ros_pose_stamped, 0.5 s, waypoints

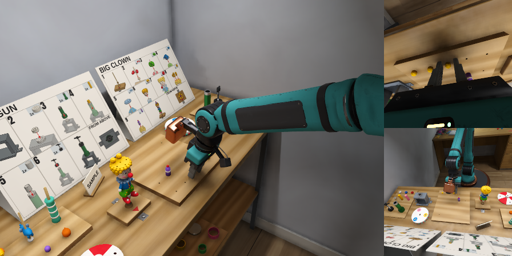R 608 54 16, 29 7 -96, -24 97 0, 26. Camera 50 528 645, 65 -54 -54, -64 -77 -1
pose: {position: {x: 0.6078, y: 0.0545, z: 0.0155}, orientation: {x: -0.120, y: 0.982, z: 0.017, w: 0.147}}
gripper: {position: 0.0264}

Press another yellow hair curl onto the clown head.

pose: {position: {x: 0.6078, y: 0.0542, z: 0.0155}, orientation: {x: -0.120, y: 0.982, z: 0.017, w: 0.147}}
gripper: {position: 0.0094}
